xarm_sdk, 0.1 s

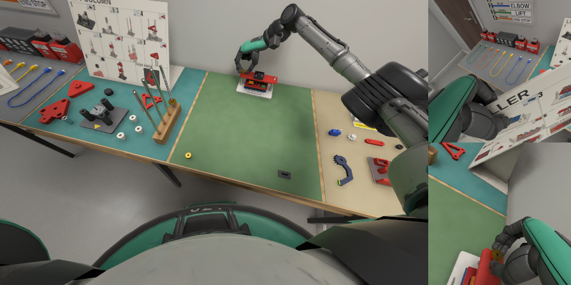R 659 -195 934, 2 4 -100, 54 84 4, 15, tips 15 33 123, 24 63 125, 7 62 124, -10 40 63, -21 39 57. L 344 626 1323, 7 -27 -96, -79 -60 11, 0, tips 15 -35 124, 21 -47 125, 4 -48 124, -12 -48 120, -27 -48 109. Base. Head -6 56. Camera 109 -7 1314, 48 -6 -87, -10 -99 1
right.set_servo_cartesian([659.5, -194.8, 933.8, 177.6, 0.0, 147.1])
right.set_gripper_position(131)
right.move_thumb(15.1, 32.5, 123.3)
right.move_index(23.6, 62.9, 124.7)
right.move_middle(6.6, 61.7, 124.0)
right.move_ring(-10.0, 40.1, 63.2)
right.move_little(-21.0, 39.1, 57.0)
left.set_servo_cartesian([344.1, 625.6, 1322.7, 173.5, -15.0, -51.3])
left.set_gripper_position(0)
left.move_thumb(15.2, -35.1, 124.3)
left.move_index(20.6, -47.5, 124.7)
left.move_middle(4.0, -47.5, 123.8)
left.move_ring(-11.9, -47.8, 120.3)
left.move_little(-27.4, -48.1, 109.2)
base.move(0.0, 0.0, 0.0)
head.move(-5.8, 55.6)

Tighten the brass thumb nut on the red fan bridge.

right.set_servo_cartesian([658.6, -193.9, 934.2, 177.4, -0.1, 126.6])
right.set_gripper_position(4)
right.move_thumb(16.5, 45.0, 119.1)
right.move_index(22.8, 57.8, 123.3)
right.move_middle(6.4, 57.6, 122.5)
right.move_ring(-10.1, 40.2, 61.0)
right.move_little(-20.3, 40.1, 54.4)
left.set_servo_cartesian([343.6, 625.4, 1323.8, 173.6, -15.0, -51.3])
left.set_gripper_position(4)
left.move_thumb(17.6, -58.6, 115.2)
left.move_index(19.1, -31.9, 117.8)
left.move_middle(4.6, -42.4, 120.8)
left.move_ring(-11.8, -47.0, 119.9)
left.move_little(-27.1, -48.3, 108.8)
